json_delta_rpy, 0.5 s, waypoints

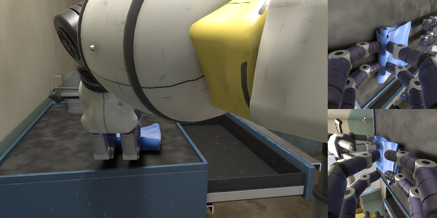R 675 133 1043, -29 87 -41, 13 -38 -91, 8, tips 29 -16 234, 29 17 235, -29 17 234, -29 -17 234. L 610 297 997, 10 -66 -74, 12 -74 67, 4, tips 30 16 233, 29 -13 231, -29 -14 231, -29 16 233. Camera 404 945 1242, 16 -96 -24, -99 -16 0

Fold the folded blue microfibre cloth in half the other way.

{"right": {"position": {"x": 0.0, "y": 0.1, "z": 0.0}, "index": {"index_x": 0.0, "index_y": 0.0, "index_z": -0.3}, "middle": {"middle_x": 0.0, "middle_y": 0.3, "middle_z": -0.1}}, "left": {"position": {"x": -0.6, "y": 2.1, "z": 19.4}, "rotation": {"roll": -9.3, "pitch": -1.5, "yaw": 0.1}, "grip": 0.00, "thumb": {"thumb_x": 0.0, "thumb_y": -26.1, "thumb_z": -13.1}, "index": {"index_x": 0.0, "index_y": 34.5, "index_z": -18.5}, "middle": {"middle_x": 0.0, "middle_y": 34.1, "middle_z": -17.5}, "ring": {"ring_x": 0.0, "ring_y": -38.2, "ring_z": -20.3}}}
